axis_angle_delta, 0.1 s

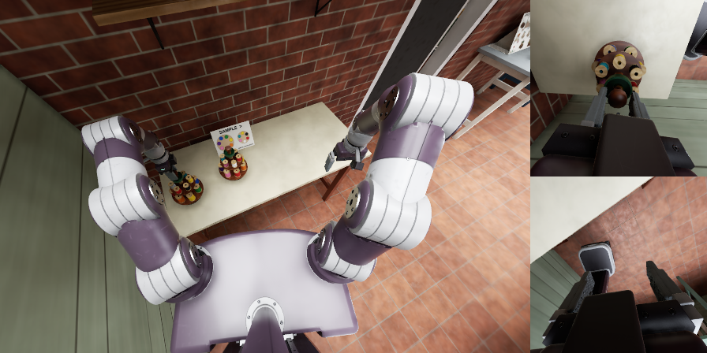R 385 -339 1132, 0 0 -100, 0 -100 0, 94. L 495 371 1011, 1 0 -100, -98 -21 -1, 41. Base. Camera 10 -6 1741, 51 -5 -86, -10 -100 0

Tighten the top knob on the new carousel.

right position: 0.0 0.0 0.0; rotation: 0.14 0.99 0.01 0.1
left position: 0.1 0.0 0.0; rotation: 0.00 0.00 1.00 29.5
